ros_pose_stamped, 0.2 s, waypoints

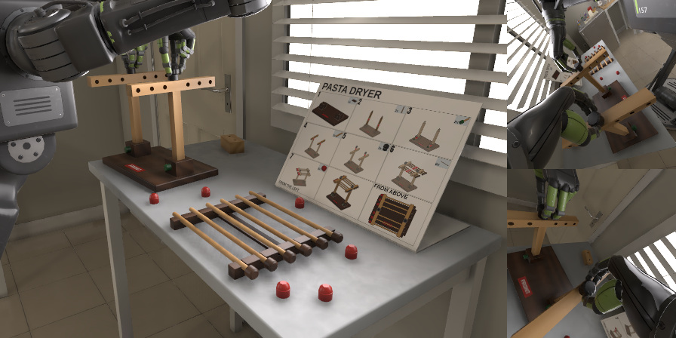R 394 -76 295, 0 0 -100, 92 40 0, 25, tips 15 27 124, 24 68 125, 6 67 125, -10 43 56, -22 41 51. L 423 150 295, 0 -1 -100, 10 99 -1, 25, tips 15 -27 124, 24 -68 125, 6 -67 124, -10 -43 55, -22 -42 50. Base. Camera -296 -926 401, 72 61 -33, 65 -76 0
right_pose: {position: {x: 0.3937, y: -0.0764, z: 0.2948}, orientation: {x: 0.548, y: 0.837, z: 0.002, w: 0.000}}
right_gripper: {position: 0.0255}
right_thumb: {thumb_x: 0.0149, thumb_y: 0.0266, thumb_z: 0.1240}
right_index: {index_x: 0.0239, index_y: 0.0676, index_z: 0.1253}
right_middle: {middle_x: 0.0058, middle_y: 0.0666, middle_z: 0.1247}
right_ring: {ring_x: -0.0101, ring_y: 0.0428, ring_z: 0.0556}
right_little: {little_x: -0.0219, little_y: 0.0415, little_z: 0.0509}
left_pose: {position: {x: 0.4231, y: 0.1504, z: 0.2947}, orientation: {x: -0.053, y: -0.999, z: 0.004, w: 0.000}}
left_gripper: {position: 0.0253}
left_thumb: {thumb_x: 0.0151, thumb_y: -0.0270, thumb_z: 0.1236}
left_index: {index_x: 0.0242, index_y: -0.0676, index_z: 0.1251}
left_middle: {middle_x: 0.0061, middle_y: -0.0670, middle_z: 0.1243}
left_ring: {ring_x: -0.0100, ring_y: -0.0429, ring_z: 0.0555}
left_little: {little_x: -0.0220, little_y: -0.0423, little_z: 0.0504}
base: {forward: 0.0000, left: 0.0000, turn_left: 0.000}

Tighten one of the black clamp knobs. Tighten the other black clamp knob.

right_pose: {position: {x: 0.3934, y: -0.0761, z: 0.2958}, orientation: {x: 0.548, y: 0.837, z: 0.002, w: 0.000}}
right_gripper: {position: 0.0108}
right_thumb: {thumb_x: 0.0168, thumb_y: 0.0367, thumb_z: 0.1220}
right_index: {index_x: 0.0228, index_y: 0.0616, index_z: 0.1245}
right_middle: {middle_x: 0.0058, middle_y: 0.0626, middle_z: 0.1235}
right_ring: {ring_x: -0.0106, ring_y: 0.0423, ring_z: 0.0559}
right_little: {little_x: -0.0213, little_y: 0.0408, little_z: 0.0512}
left_pose: {position: {x: 0.4229, y: 0.1504, z: 0.2948}, orientation: {x: -0.053, y: -0.999, z: 0.004, w: 0.000}}
left_gripper: {position: 0.0107}
left_thumb: {thumb_x: 0.0151, thumb_y: -0.0370, thumb_z: 0.1216}
left_index: {index_x: 0.0232, index_y: -0.0616, index_z: 0.1241}
left_middle: {middle_x: 0.0061, middle_y: -0.0630, middle_z: 0.1233}
left_ring: {ring_x: -0.0101, ring_y: -0.0428, ring_z: 0.0556}
left_little: {little_x: -0.0214, little_y: -0.0418, little_z: 0.0507}
base: {forward: 0.0001, left: 0.0002, turn_left: 0.000}
